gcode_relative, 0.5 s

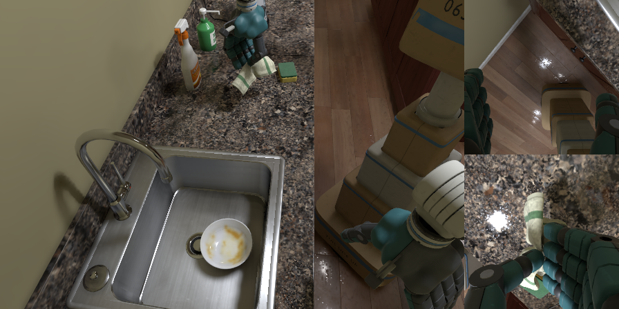R 432 -488 1049, -1 -1 -100, 17 -99 1, 0, tips 0 -10 176, 43 14 182, 14 14 182, -14 14 182, -43 13 182. L 652 242 1037, 0 0 -100, 0 -100 0, 156, tips 0 97 180, 43 -93 183, 14 -93 183, -14 -93 183, -43 -93 183. Camera 974 258 1650, -32 -56 -77, -81 58 -8

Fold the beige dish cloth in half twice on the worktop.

T1 G91 G1 X1.7 Y0.3 Z0.4 A0.1 B-0.2 C-0.5 S0.0
